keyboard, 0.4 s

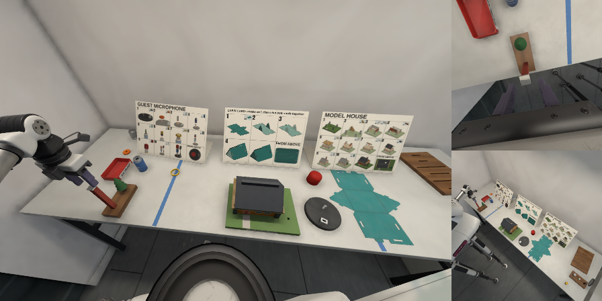R -476 436 291, 0 100 0, 99 0 -10, 46. Base. Camera 651, 0 70 71, 100 0 0

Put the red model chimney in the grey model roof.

> a2 f28 w2 x12
